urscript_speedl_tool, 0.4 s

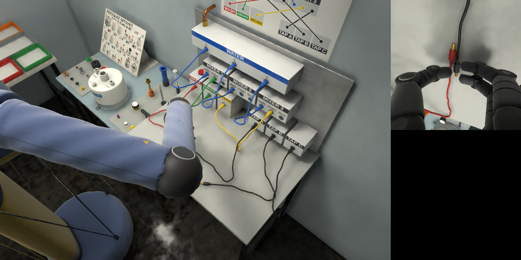R -124 1125 769, 7 97 22, -60 22 -77, 14, tips 0 -19 159, 15 18 160, -15 18 160. Base. Camera 1961, -5 80 60, 100 6 0

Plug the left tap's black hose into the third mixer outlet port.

speedl(in_tool([0.001, -0.003, 0.005, 0.00, 0.00, 0.00]), a=5)
rq_move(231)
set_thumb([0.000, 0.000, 0.000])
set_index([0.000, 0.000, 0.000])
set_middle([0.000, 0.000, 0.000])
set_base([0.000, 0.000, 0.000])
